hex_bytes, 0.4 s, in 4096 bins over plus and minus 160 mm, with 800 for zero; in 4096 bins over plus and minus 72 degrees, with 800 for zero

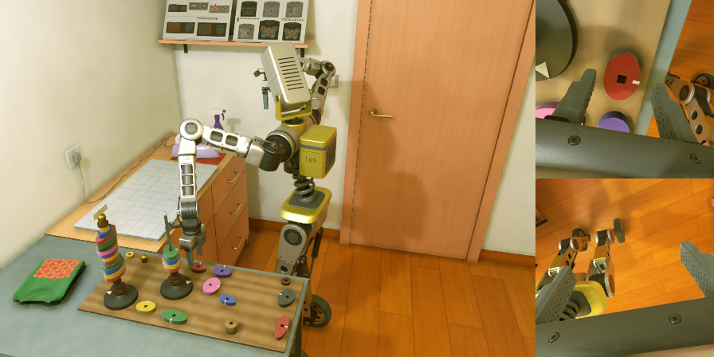R 6 638 1975, 0 100 0, 41 0 91, 110. L -287 992 1239, 0 100 0, 32 0 95, 59. Base. Camera 1894, -1 47 88, 100 2 0

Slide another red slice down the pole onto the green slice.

8008008008008008000007B57F298C800800800778800800800
